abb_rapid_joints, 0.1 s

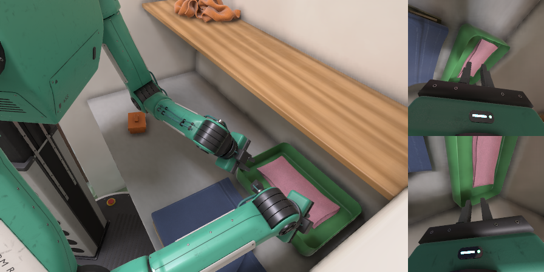R joints 25 22 -32 89 -150 58 -109, 693 -157 130, 59 31 -74, 46 63 63, 22. L joints 17 2 -47 97 -24 -89 6, 567 24 125, 62 22 -75, 42 72 55, 22. Torso joints 816. Base. Camera 422 -459 716, 0 71 -70, 100 5 5
T_ROB_R: MoveAbsJ [24.7,22.3,-31.8,89.5,-149.8,57.5,-108.6], vmax, fine, tool0;
T_ROB_R: g_MoveTo 22.2;
T_ROB_L: MoveAbsJ [16.6,2.2,-47.1,97.1,-23.9,-89.2,6.4], vmax, fine, tool0;
T_ROB_L: g_MoveTo 22.5;
Set_torso [816.1];
Set_base [0.0,0.0,0.0];

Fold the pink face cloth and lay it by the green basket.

T_ROB_R: MoveAbsJ [22.4,24.8,-31.0,93.4,-148.8,58.4,-108.1], vmax, fine, tool0;
T_ROB_L: MoveAbsJ [15.6,1.1,-48.6,98.5,-25.6,-91.3,6.9], vmax, fine, tool0;
Set_base [0.2,0.0,0.0];
